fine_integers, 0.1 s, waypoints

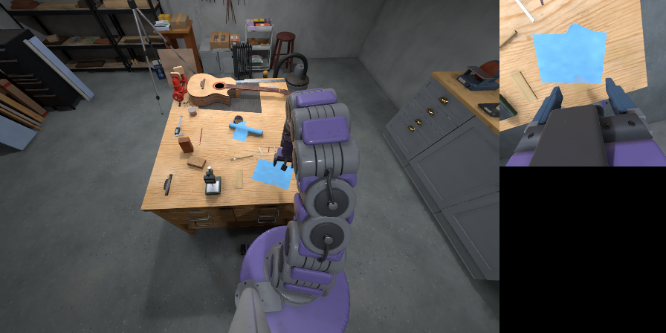R 515 -80 1092, 11 -2 -99, -20 -98 0, 84. Base. Head -4 58. Camera 43 136 1851, 53 -4 -85, -7 -100 0
51472,-8011,109232,31079,-3181,1712,8393,0,0,0,-691,10124

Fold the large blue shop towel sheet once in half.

51672,-9446,106921,31020,-4013,1348,8217,7,25,1,-746,10102
